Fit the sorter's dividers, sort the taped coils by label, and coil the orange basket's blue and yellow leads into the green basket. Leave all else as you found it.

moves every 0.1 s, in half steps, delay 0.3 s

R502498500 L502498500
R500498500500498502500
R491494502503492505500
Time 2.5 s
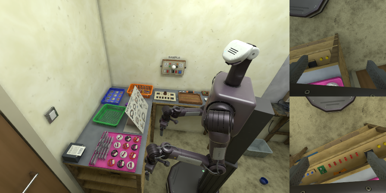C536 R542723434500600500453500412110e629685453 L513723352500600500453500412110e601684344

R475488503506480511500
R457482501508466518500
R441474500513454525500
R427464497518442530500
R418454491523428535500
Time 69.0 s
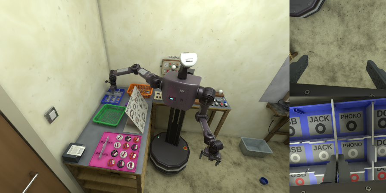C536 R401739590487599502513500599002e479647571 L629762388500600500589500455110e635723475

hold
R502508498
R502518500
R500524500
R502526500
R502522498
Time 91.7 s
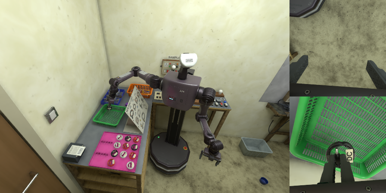C536 R406726518464593498523507403009e482652574 L629762388500600500589500455110e635723475

R480500627499544504500e524496513
R478500626499542504500e518502512
R478502626499538506500 Le500500500
R480506625497532505500e511500504
R480504625497528504500e502494500 Le504510499
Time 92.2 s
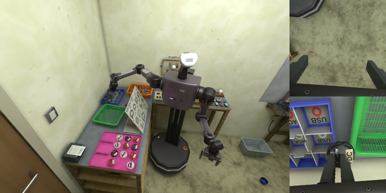C536 R400726554464592514477506403009e490649578 L629762388500600500589500455110e634721476

R480498625499522506500
R483502623499514506500
R485502621499508504500
R486502618501504504500
R484506605501502504500
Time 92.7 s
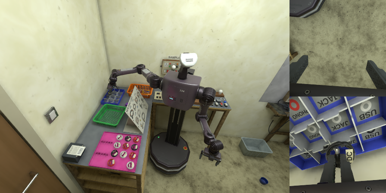C536 R394727589465591521452502412009e490650579 L629762388500600500589500455110e635723475

R486510587501500504500
R491514553
R496518522
R499510506
hold
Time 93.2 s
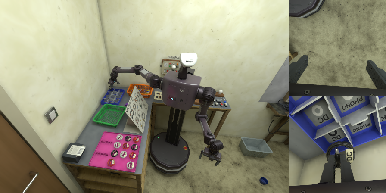C536 R390730618462590522449500414009e482652574 L629762389500600500589500455110e635723475

R504498499
hold
hold
hold
R503498496
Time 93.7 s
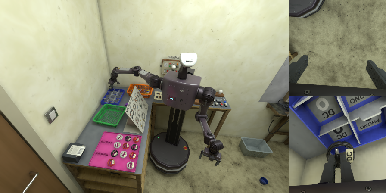C536 R389732620462590522449500414009e481653573 L629762388500600500589500455110e635723475

R504500493
hold
hold
R502500500
R502514500
R500530500
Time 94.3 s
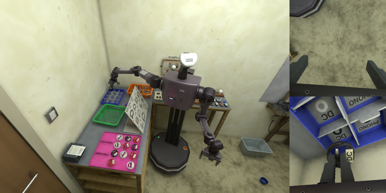C536 R389732619462590522449500414009e482653573 L629762389500600500589500455110e635723475

R500548500
R502558500
R502546498
R502526498500500500510
R504510501500500500509
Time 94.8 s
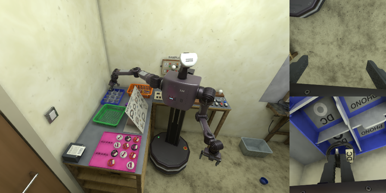C536 R389741619462590522449500414009e479659571 L629762389500600500589500455110e635723475

hold
hold
R502500498
hold
hold
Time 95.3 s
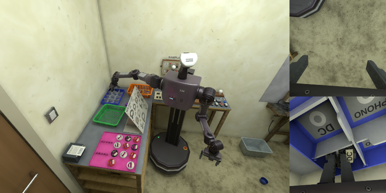C536 R389747619462590522449500414018e478661569 L629762388500600500589500455110e635723475

hold
hold
hold
R502496500
hold
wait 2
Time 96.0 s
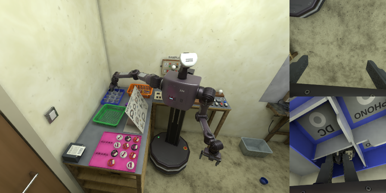C536 R389747619462590522449500414018e477661569 L629762389500600500589500455110e635723475

R504482501
R505466497
R508448483
R509436465
R512444435500502498500
R513462409501504496500
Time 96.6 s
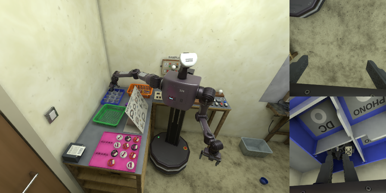C536 R389742618462590522449500414018e481657572 L629762389500600500589500455110e635723475

R515478389503502496500
R521488378503500495500
R524492374501494494500
R526494375501490494500
R528494373499484494500
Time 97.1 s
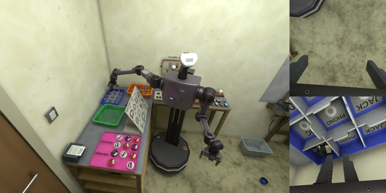C536 R392731595465590524448503415018e489652578 L629762389500600500589500455110e635723475

R529496371495478493500
R529496371493472492500
R529496371491468492500
R529498371491466494500e478490487
R529498371489466496500e477488485
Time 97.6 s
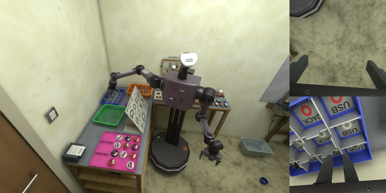C536 R400729556467593517464505407018e487651577 L629762388500600500589500455110e635723475

R529498369487464495500e475500483
R527498369487464493500
R527498369489468494500
R525498370489470492500
R523496372490472490500
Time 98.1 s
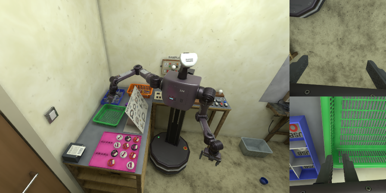C536 R407729520470595497497496400018e480650572 L629762388500600500589500455110e635723475

R521496372492474488500
R518498373494476489500
R516500373494476489500
R514502372497474487500
R512502372499472487500
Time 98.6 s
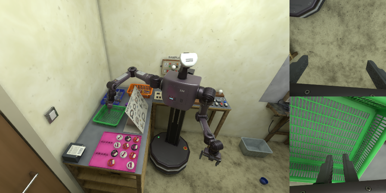C536 R412729487481597484520488403018e464650556 L629762388500600500589500455110e635723476

R516506375500470490500
R521508378504468493500e466494379
R529508379505466495500e480492371
R537506381505466497500e492492372
R548510385508466500500
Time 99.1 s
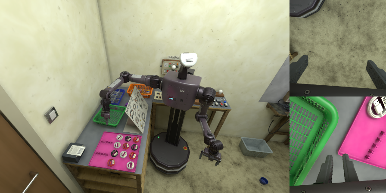C536 R416731451497598480544483412018e451650525 L628762388500600500589500455110e635722476

R554508387509464504500
R559506394513468507500e532490364
R562502399515474507500e550482359
R558498410515482507500e560488368
R552502427513490507500e566502387
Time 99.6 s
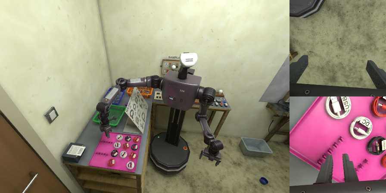C536 R427734418504599489571489430018e453648489 L629762388500600500589500455110e635722476

R534514456507496504500
R514522482
R504516499
R502506502
R502498502
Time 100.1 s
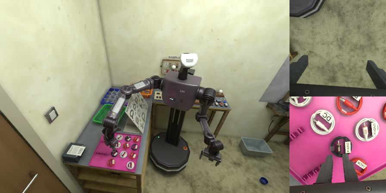C536 R439737398500600500579501438018e466648464 L629762388500600500589500455110e635723476

hold
hold
hold
R501498506
hold
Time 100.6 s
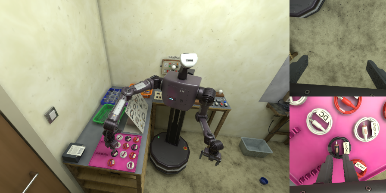C536 R439738398500600500579500438018e466649464 L629762388500600500589500455110e635723476

hold
R502498502
hold
hold
R501510504
R501522504
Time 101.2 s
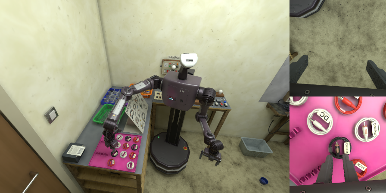C536 R439738398500600500579500438018e466649465 L629762388500600500589500455110e635723476

R501536504
R502544502500502500500
R502536502
R504522503
hold
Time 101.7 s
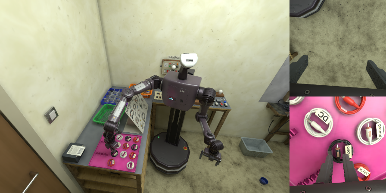C536 R439746398500600500578500438018e467653463 L629762388500600500589500455110e635723476

hold
R502498502
R502498502500500500482
hold
hold
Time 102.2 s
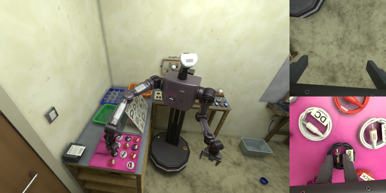C536 R439749398500600500578500438018e468655463 L629762388500600500589500455110e635723476

hold
hold
R502500502
hold
hold
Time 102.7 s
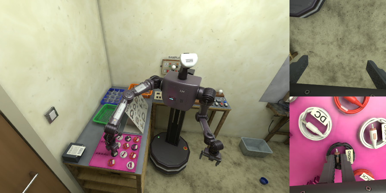C536 R439749398500600500578500438011e468655463 L629762388500600500589500455110e635723476

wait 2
R503484505
R501468506
R488446520496504499500
R473434539493508496500
R456444566489516496500e445470589
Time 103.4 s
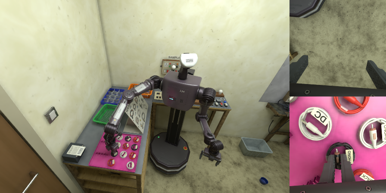C536 R439747398500600500578500438010e467653464 L629762388500600500589500455110e635723476

R443464588487524495500e442480611
R440474602486528497500e449490626
R445478607487528501500e465498628
R450476610489528504500e481498623
R454474611491528506500
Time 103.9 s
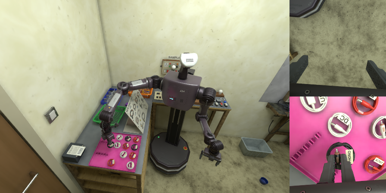C536 R428734415502600491568492427010e452646492 L629762388500600500589500455110e634722476

R463476617492526509500
R473482621494526509500
R481486623496524511500
R484488625495520513500
R484490625497518514500
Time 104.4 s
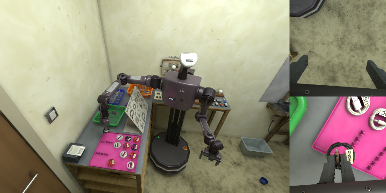C536 R414728450491598481545487412010e451648529 L629762388500600500589500455110e635723476

R482494627500518512500
R480496625501516513500e558526584
R480498625503516513500
R480500627504516511500
R479498628505516507500e558492557
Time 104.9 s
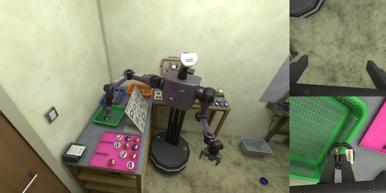C536 R409726481477596482531489406010e466654558 L629762389500600500589500455110e635723476

R480496627505518505500e552486546
R478496626505520505500e548494536
R478498626505520503500e544500532
R478500626504520501500e536498524
R478500626502520498500e525496516
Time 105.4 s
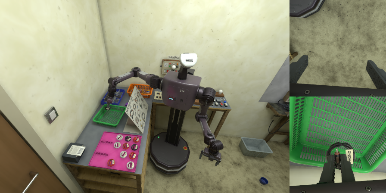C536 R403726517467594490516495401010e482654574 L629762388500600500589500455110e635723476

R478500624502518498500e516496510
R478502624502518498500e511496506
R476504624500516498500
R476504624500514498500
R475504621502512498500
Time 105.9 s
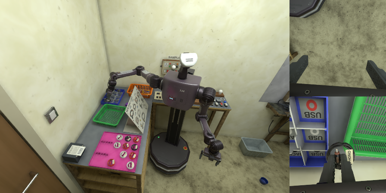C536 R397726552466594498498498400010e489653578 L629762388500600500589500455110e635723475

R476504616
R478504608504504501500
R480504598
R485508583504502501500
R489514553
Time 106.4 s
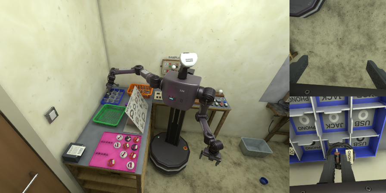C536 R389728586468595502487498401010e483651574 L629762388500600500589500455110e635723475

R495518525
R500510508
hold
R504498499
hold
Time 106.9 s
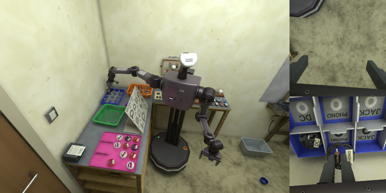C536 R386732601468595505486500401010e475652568 L628762388500600500589500455110e635723475

hold
hold
R502498498
R505498497
hold
R504498499
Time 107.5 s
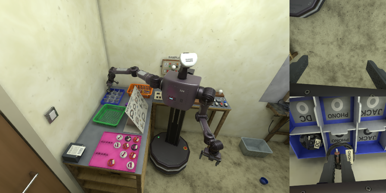C536 R386732601468595505486500401010e475652568 L629762388500600500589500455110e635723475

hold
hold
R502514500
R502534500500500502500
R500552500
R502560500
